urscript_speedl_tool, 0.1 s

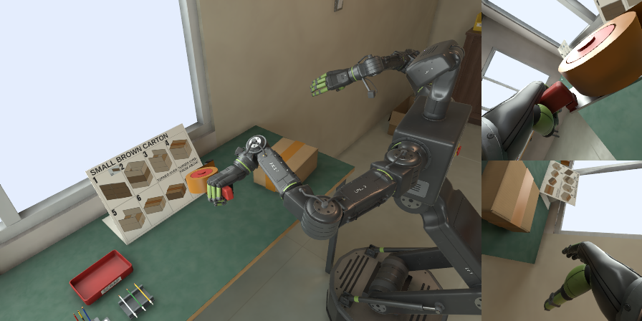R 327 634 1360, -28 67 69, -95 -6 -32, 96, tips 15 -12 123, 21 106 124, 4 106 125, -12 107 121, -27 103 103. L -118 711 752, -20 85 -49, 89 37 28, 0, tips 5 -53 102, 19 -33 73, 6 -33 73, -9 -27 72, -20 -29 73. Base. Camera 942, -4 58 81, 100 6 0

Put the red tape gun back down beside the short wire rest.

speedl(in_tool([0.000, 0.000, 0.000, 0.00, 0.00, 0.00]), a=5) # right
rq_move(1) # right
set_thumb([0.000, 0.000, 0.000]) # right
set_index([0.000, 0.000, 0.000]) # right
set_middle([0.000, 0.000, 0.000]) # right
set_ring([0.000, 0.000, 0.000]) # right
set_little([0.000, 0.000, 0.000]) # right
speedl(in_tool([-0.069, -0.145, 0.174, -0.22, -0.19, -0.53]), a=5) # left
rq_move(255) # left
set_thumb([0.000, 0.000, 0.000]) # left
set_index([0.000, 0.000, 0.000]) # left
set_middle([0.000, 0.000, 0.000]) # left
set_ring([0.000, 0.000, 0.000]) # left
set_little([0.000, 0.000, 0.000]) # left
set_base([0.000, 0.000, 0.00])
